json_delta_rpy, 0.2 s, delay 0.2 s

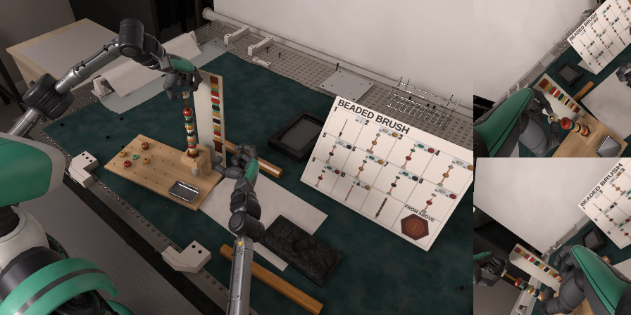R 568 -154 1075, 13 99 0, 99 -13 0, 28, tips 16 17 107, 16 77 108, 6 44 74, -10 40 66, -22 39 60. L 594 14 1151, 0 0 -100, -99 12 0, 8, tips 18 -30 107, 18 -62 108, 6 -44 64, -10 -42 57, -21 -41 52. Base. Camera 116 -598 1706, 52 47 -72, 66 -75 -1

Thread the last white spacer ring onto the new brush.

{"left": {"grip": 0.56, "thumb": {"thumb_x": -2.4, "thumb_y": 32.5, "thumb_z": 11.0}, "index": {"index_x": -1.8, "index_y": -31.7, "index_z": 7.5}, "middle": {"middle_x": 0.0, "middle_y": 1.0, "middle_z": 5.4}, "ring": {"ring_x": 0.3, "ring_y": 2.4, "ring_z": 3.4}, "little": {"little_x": -0.5, "little_y": -0.5, "little_z": 2.7}}}
